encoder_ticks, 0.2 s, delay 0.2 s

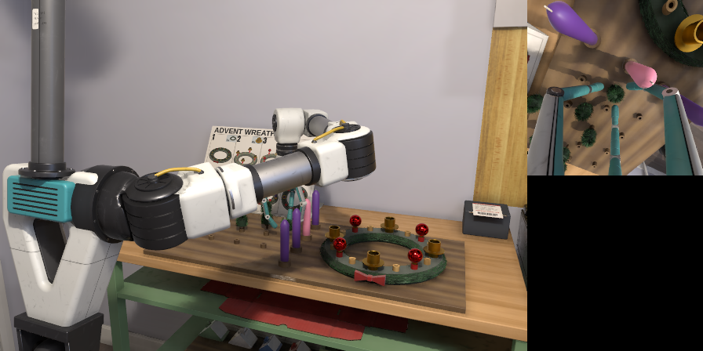R joints 113 45 -101 81 -80 91 30, 628 -226 901, 0 0 -100, -100 -8 0, 51, tips 0 -32 199, 27 15 199, -27 16 199. Torso joints 232. Base. Camera -540 -656 1371, 89 38 -25, 39 -92 -1
3332,2563,903,2967,1134,3082,2391,51,0,-32,199,27,15,199,-27,16,199,232,0,0,2048

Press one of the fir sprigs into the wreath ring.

3331,2564,903,2968,1134,3081,2392,38,0,-22,199,23,13,199,-23,14,199,232,0,0,2048
